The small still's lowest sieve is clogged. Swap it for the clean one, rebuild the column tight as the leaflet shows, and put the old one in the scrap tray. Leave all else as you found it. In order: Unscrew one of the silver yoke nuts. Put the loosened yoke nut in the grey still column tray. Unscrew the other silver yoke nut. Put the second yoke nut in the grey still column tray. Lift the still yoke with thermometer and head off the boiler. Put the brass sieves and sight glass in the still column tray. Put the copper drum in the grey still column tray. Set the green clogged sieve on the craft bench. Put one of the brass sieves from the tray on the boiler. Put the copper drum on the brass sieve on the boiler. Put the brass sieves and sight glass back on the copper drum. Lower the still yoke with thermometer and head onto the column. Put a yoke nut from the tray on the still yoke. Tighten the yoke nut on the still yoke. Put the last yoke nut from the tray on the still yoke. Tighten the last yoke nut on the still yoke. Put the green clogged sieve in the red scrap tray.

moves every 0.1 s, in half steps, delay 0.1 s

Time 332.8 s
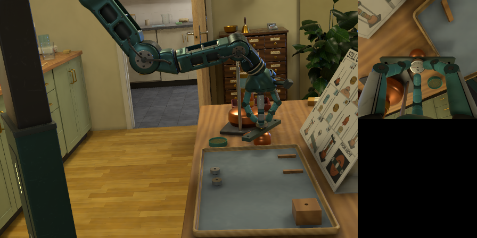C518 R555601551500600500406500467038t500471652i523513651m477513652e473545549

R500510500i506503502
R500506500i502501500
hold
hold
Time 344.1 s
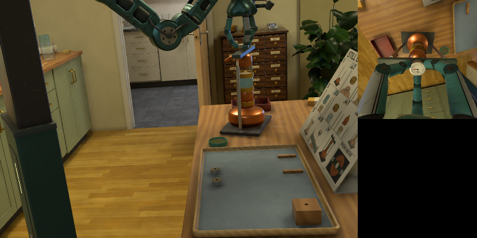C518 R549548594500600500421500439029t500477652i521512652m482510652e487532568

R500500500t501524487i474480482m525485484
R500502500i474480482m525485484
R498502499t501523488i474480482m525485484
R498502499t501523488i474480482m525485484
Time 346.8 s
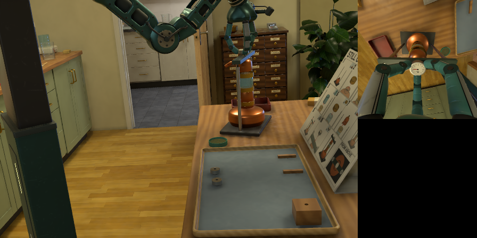C518 R549553594500600500421500439029t500477652i521512652m482510652e485534568

R500502500t501524488i474479482
R498502499t501524488i474479482
R498502499t501523488i474479482
R498502499t501523488i474479482
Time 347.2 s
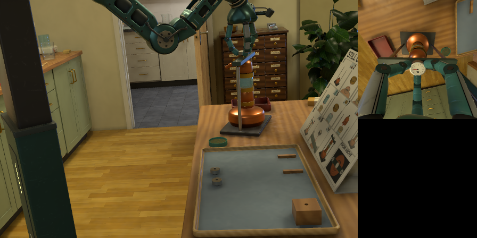C518 R549554594500600500421500439029t500477652i521512652m482510652e484534568

R500502500t501523488i474479482
R500502500t501524488i474479482
Rt501524488i474479482
R498500499t501524488i474479482m525485485
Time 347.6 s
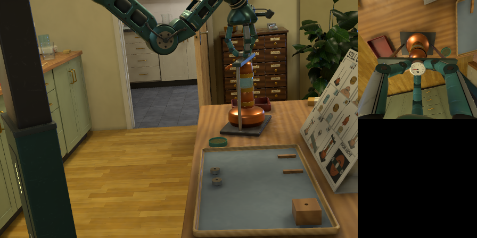C518 R550555594500600500421500439029t500477652i521512652m482510652e484535568

R498500499t501523488i474479482
R498500499t501523488i474479482
Rt501523488i474479482
Rt501524488i474479482m524486485
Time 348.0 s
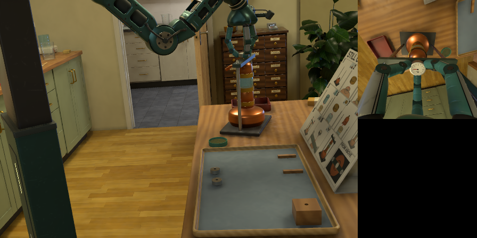C518 R549555594500600500421500439029t500477652i521512652m482510652e484535568

Rt501524488i474479482
Rt501523488i474479482
Rt501523488i474479482
Rt501523488i474479482
Rt501524488i474479482
Rt501524488i474479482
R500500500t501523488i474479482
R498502499t501523488i474479482
R498504499t501523488i474479482
R498506499t501523488i474479482
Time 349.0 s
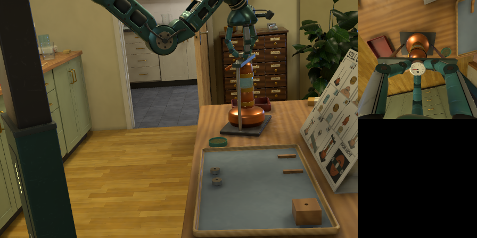C518 R549555594500600500421500439029t500477652i521512652m482510652e483535568

Rt501523488i474479482
Rt501523488i474479482
Rt501523488i474479482
Rt501523488i474479482
Rt501523488i474479482
Rt501523488i474479482
Rt501523488i474479482
Rt500512495i486488493m513492494
R500504500t500500501i499500500m501500500
R500502500t500499500i501500500m499500500
R500502500t500499500i501501500m499501500
R500502500t500499499i501501500m499501500
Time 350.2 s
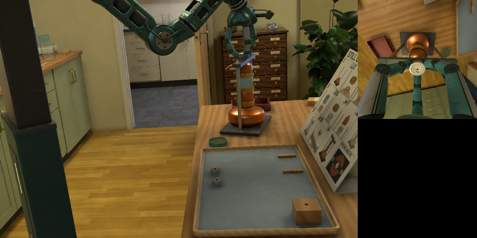C518 R549555594500600500421500439034t500475653i523513652m480511653e483535568

Rt500498500i502501500m498501500
Rt500494500i505503500m492504500
hold
Ri502501500m495503500
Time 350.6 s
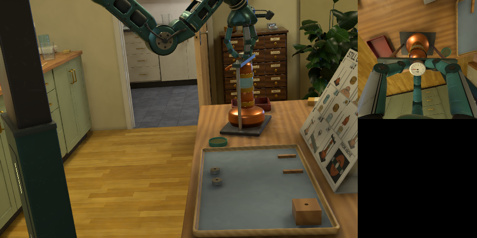C518 R549555594500600500421500439041t500471653i526515652m476514653e483535568

R499496502t500499500
R499484502
R498468499
R496454494
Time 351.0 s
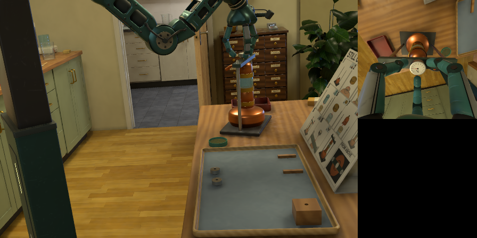C518 R549553594500600500421500439046t500468653i527516652m473516653e485534568

R493448481
R483460455500498500500
R476480428
R468494411
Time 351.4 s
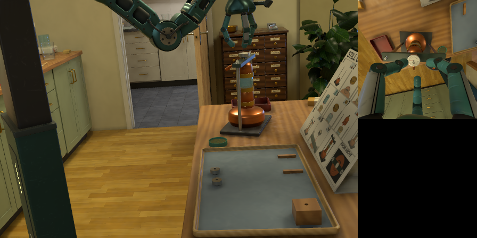C518 R547545588501600500421501438046t500468653i527516652m473516653e486533564

R466500406
R468502406
R468502406499498502500
R467504408
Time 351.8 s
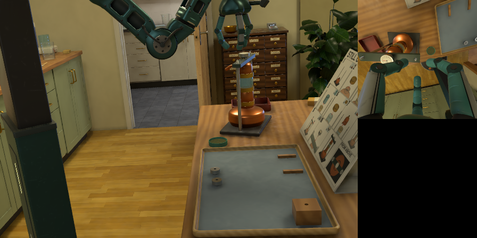C518 R540544568501600500422501438046t500468653i527516652m473516653e483538553

R469510409
R470520412
R472530417
R474544420500498500500
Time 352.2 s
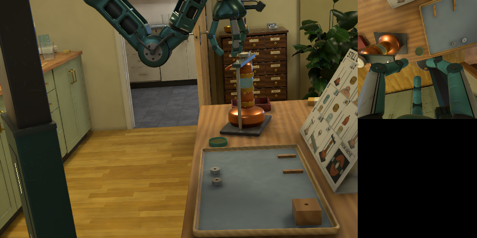C518 R533548547500600500422500437046t500468653i527516652m473516653e477541543

R476552421
R476558421
R477558424
R477558424499498502500
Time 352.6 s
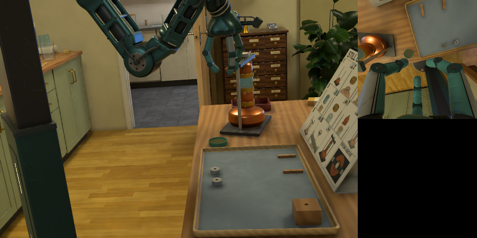C518 R528558533501600501423501437046t500468653i527516652m473516653e468546537

R476558421
R476556421
R475556423
R476554426498498499500
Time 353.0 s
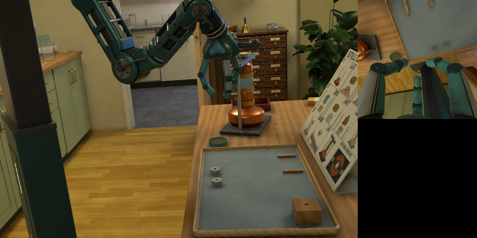C518 R523572515500600501423500436046t500468653i527516652m473516653e461548532

R478554427
R479556425
R480556423
R479556420500498500500
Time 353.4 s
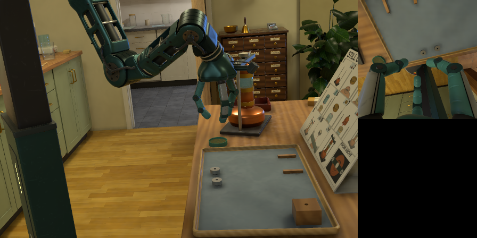C518 R518583499500600500424500435046t500468653i527516652m473516653e457548527

R477558424
R482566437
R487572455
R492574474
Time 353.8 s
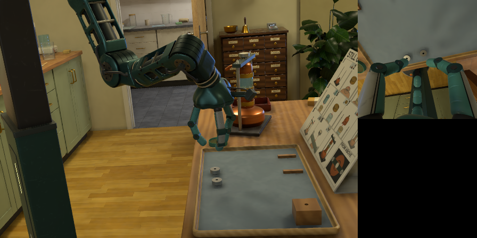C518 R515595487500600501424501435046t500468653i527516652m473516653e456546522

R496566489
R497554497
R499538497498500499500
R498518499
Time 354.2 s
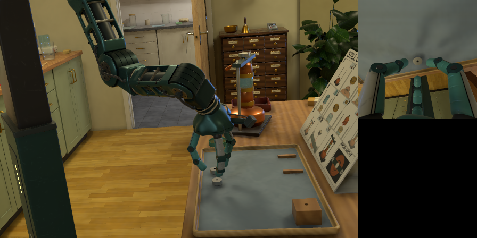C518 R514608484500600501424500435046t500468653i527516652m473516653e456546521

R500506500
hold
hold
hold
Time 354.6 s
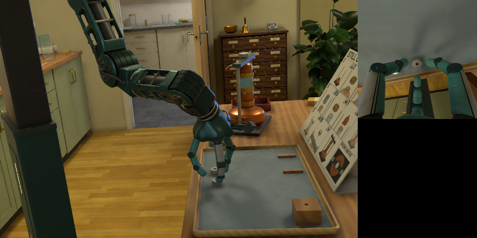C518 R514610484500600500424500435046t500468653i527516652m473516653e456546521

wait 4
R502504501t500504500i498499500m503498500
R502508501t500503499i497498499m504498499
R502514501t500511497i487493496m514492495
R499518502t500502500i498499500m501499500
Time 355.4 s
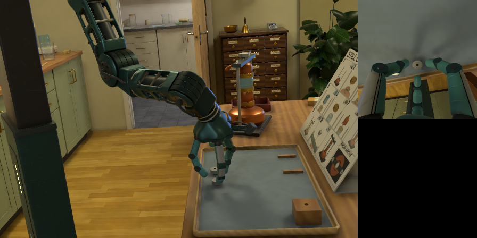C518 R514611484500600500424500435036t500473652i523513651m478513651e457546521

R497518501t500507498i493496498m508495497
R497518501t500496501i504502502m495503502
R500516500t500497501
R500512500
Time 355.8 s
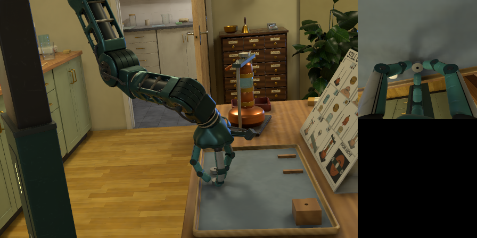C518 R514615484500600500424500435035t500474652i522513652m478513652e457546521

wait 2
Rt500502501i499499501m501499501
Rt500504501i497498501m503498501
hold
R499504502t500506500i495497500m505497500
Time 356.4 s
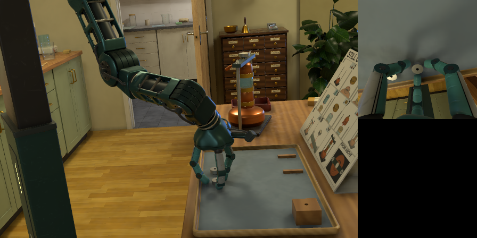C518 R514615484500600500424500435033t500476653i521512653m479512653e457546521

Rt500506500i495497500m505497500
Rt500506500i495497500m505497500
Rt500501500i499500500m505497500
Rm505497499
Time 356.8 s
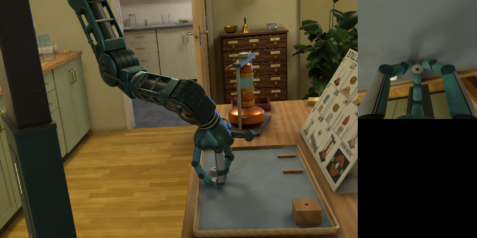C518 R514615484501600500424501435023t500480654i518510653m484509653e457546521

Rt500507497i493496497m506496497
Rt500512495i486492493m511493494
Rt500516492i481489489m516491490
Rt500515493i482489490
hold
R499502502i483490491
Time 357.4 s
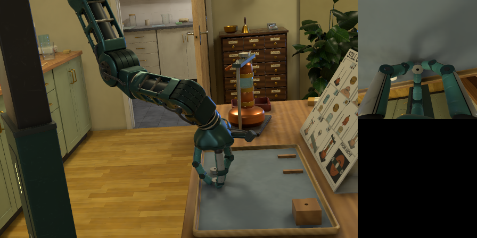C518 R514615484500600500424500435020t500482652i517510652m485508652e457546521

R499490502
R501474503
R505452502
R507436508
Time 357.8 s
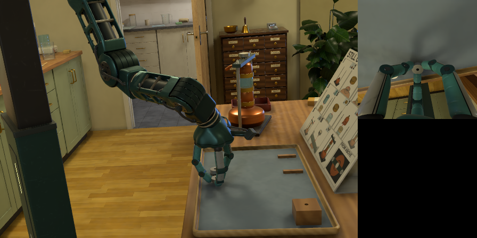C518 R514612485500600500424500435020t500482652i517510652m485508652e456547522

R515424516
R523422526500502500500
R533424539500504500500
R541430551
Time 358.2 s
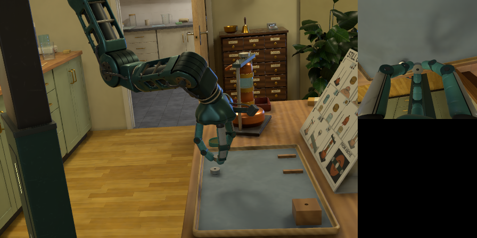C518 R518596489501600500424500435020t500482652i517510652m485508652e458547524

R545434555502504501500
R548436554500504500500
R548436554500504500500
R546434558500504500500
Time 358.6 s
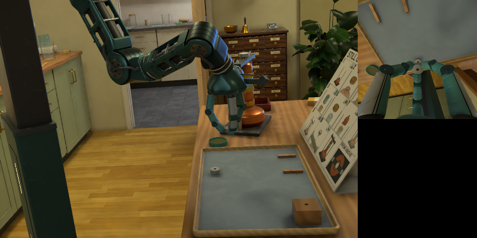C518 R527583500500600499422500437019t500482652i517510652m485508652e464545527

R546434558502504501500
R546436558502504501500
R544440559500504500500i483489491
R540444562501504498500
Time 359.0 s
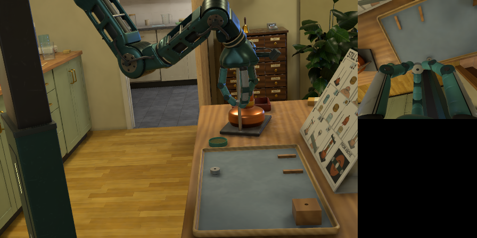C518 R537569512500600500420500440019t500482652i517510652m486508652e472541529

R538448567501500498500
R535450573500494500500i483489490
R532454580500490500500i483489490
R531456582500490500500i483489490
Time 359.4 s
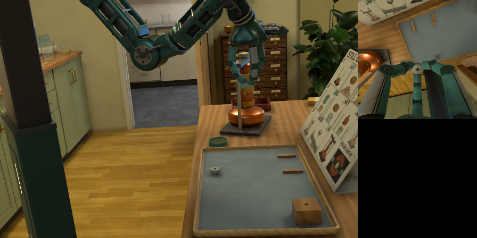C518 R544558526500600500421500439019t500482652i517510652m486508652e480537535

R531462582502490501500i483489490
R529464581502488501500i483489490m516492491
R528468579501488498500i483488490m516492491
R525472575501488498500i483488490m516492491
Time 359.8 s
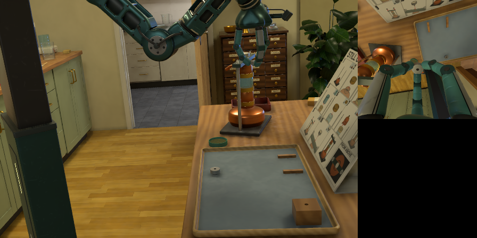C518 R551550543500600500426500432019t500482652i517510652m486508652e488533542

R519478574500482500500i483488491
R516482573500474500500i483488491
R515490570500468500500i483488490m516492491
R512496567501466498500i483488490m516492491
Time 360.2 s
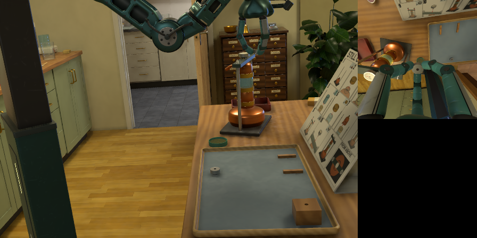C518 R555546561500600500440500420019t500482652i517510653m486508652e492528549

R508498565501466498500i483488490m516492491
R509498563502466501500i483488490m516492491
R510498561502466501500i483488490m516492491
R509498563500466500500i483488490m516492491
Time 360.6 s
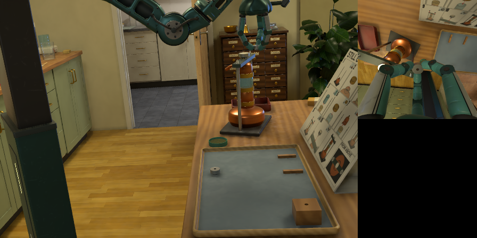C518 R557546572500600500458500409019t500482652i517510653m486508652e496524555

R509498563500466500500i483488490m516492491
R509498563501466498500i483488490m516492491
R508498561501468498500i483488490m516492491
R505498557500468500500i483488490m516492491
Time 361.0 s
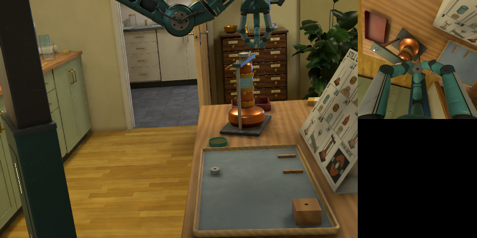C518 R559546585500600500482500402019t500482652i517510653m485508652e499519561

R504498550502466501500i483488490m516492491
R503500547502466501500i483488490m516492491
R500500544501466498500i483488490m516492491
R498500543501466498500i483488490m516492491
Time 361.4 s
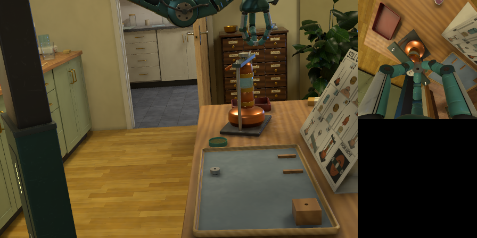C518 R560546596500600500506500400019t500482652i517510653m485508652e502513567

R496502538500466500500t501513494i483488490m516492491
R494500537500466500500t501513494i483487489m516492491
R496500538500466500500t501513494i483487489m516492491
R496500538500468500500t501514494i483488490m516492491
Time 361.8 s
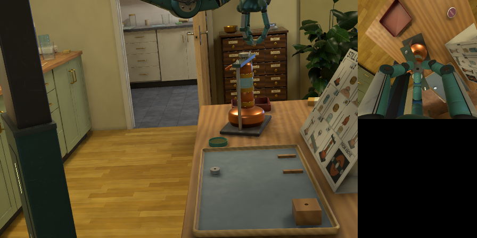C518 R559546605500600500533500406019t500482652i516509652m485508652e504507572

R496500533500472500500t501514494i484488490m516492491
R496502529500474500500t501514494i484488490m516492491
R497502521500480500500t501514494i484488490m516492491
R499500513500486500500t501514494i484488490m516492491
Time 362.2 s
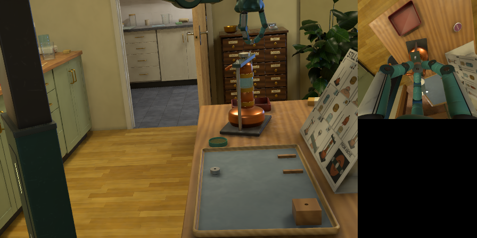C518 R558546611500600500550500414019t500482653i516510652m485508652e505500576

R498500505t501514494i484488490m516492491
Rt501514494i484488490m516492491
R500500500i484488490m516492491
Rt501514493i484488490m516492491
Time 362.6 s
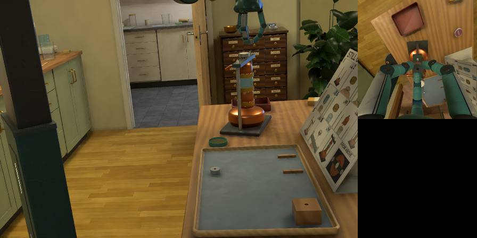C518 R558546612500600500553500415019t500482653i516510652m485508652e506499577

Rt501514493i484488490m516492491
Rt501514493i484488490m516493491
Rt501513494i484488490m516492491
Rt501513494i484488490m516492491
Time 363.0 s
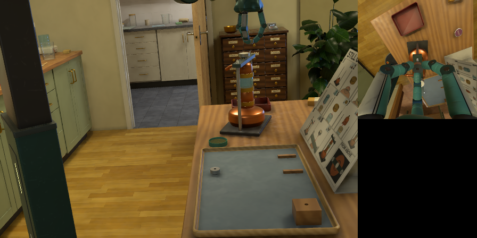C518 R558546612500600500552500415019t500482653i516510652m485509652e506499577

Rt501513494i484488490m516492491
Rt501513494i484488490m516493491
Rt501513494i484488490m516493491
Rt501513494i483488490m516493491
Rt501513494i483488490m516493492
Rt501513494i484488490m516493492
Rt501513494i484488490m516493492
R500500500500498500500t501513494i484488490m516493492
R500502500t501513494i483488490m516493491
